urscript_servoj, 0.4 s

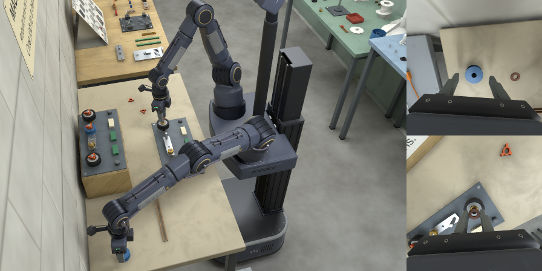R joints -39 28 -28 116 -10 44 50, 389 -133 85, 0 0 -100, -50 -87 0, 27. L joints 19 65 -14 26 -3 78 -34, 650 464 50, 7 -2 -100, -17 -98 0, 70. Torso joints 530. Camera 551 1184 1304, -18 -68 -71, -97 26 0
servoj([-0.6806, 0.4946, -0.4922, 2.0250, -0.1675, 0.7598, 0.8785]) # right
rq_move(193) # right
servoj([0.3278, 1.1346, -0.2494, 0.4532, -0.0515, 1.3639, -0.5920]) # left
rq_move(92) # left
set_torso([0.530])

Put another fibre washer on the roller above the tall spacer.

servoj([-0.6674, 0.5175, -0.4871, 2.0285, -0.1618, 0.7320, 0.8732]) # right
rq_move(255) # right
servoj([0.3426, 1.1774, -0.2460, 0.4576, -0.0501, 1.3146, -0.5931]) # left
